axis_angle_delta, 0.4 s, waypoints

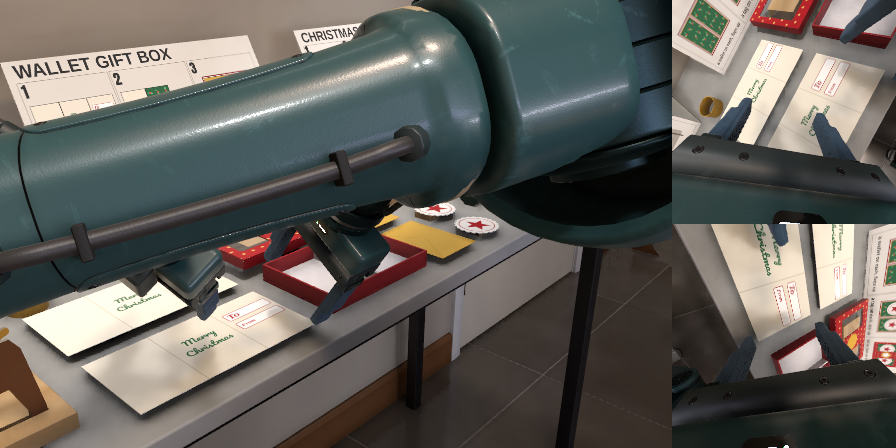R 409 77 60, 57 0 -82, 82 -1 57, 80. L 472 196 83, 56 -42 -72, -83 -27 -49, 82. Base. Camera -86 539 398, 64 -67 -37, -73 -69 -1

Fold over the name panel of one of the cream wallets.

right position: 0.0 0.0 0.0; rotation: 0.54 0.09 0.84 0.1
left position: -0.1 0.1 -1.4; rotation: 0.03 -0.72 0.69 0.2; gripper: 8.0
base: 0.0 0.0 0.0
